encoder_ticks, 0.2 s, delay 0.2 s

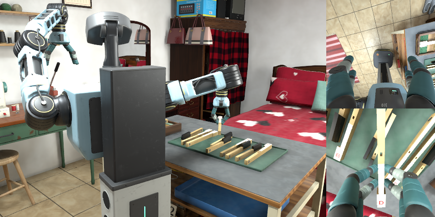R joints 61 129 -76 93 -73 79 100, 174 -665 111, 0 0 -100, 71 70 -1, 7, tips 19 -10 131, 19 13 131, -19 13 131, -19 -11 131. L joints 139 2 -111 41 -44 115 -50, 475 60 429, 0 0 -100, 0 -100 0, 112, tips 19 66 131, 19 -66 131, -19 -66 131, -19 66 131. Torso joints 612. Base. Camera -874 406 520, 81 -54 -23, -56 -83 0
2738,3512,1179,3107,1221,2952,3190,7,19,-10,131,19,13,131,-19,13,131,-19,-11,131,3627,2071,787,2514,1549,3362,1484,112,19,66,131,19,-66,131,-19,-66,131,-19,66,131,612,0,0,2048

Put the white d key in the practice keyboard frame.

2734,3414,1251,3070,1185,3004,3039,0,19,1,126,19,-6,122,-19,-6,121,-19,7,122,3627,2073,787,2517,1549,3361,1486,112,19,66,131,19,-66,131,-19,-66,131,-19,66,131,613,0,0,2048
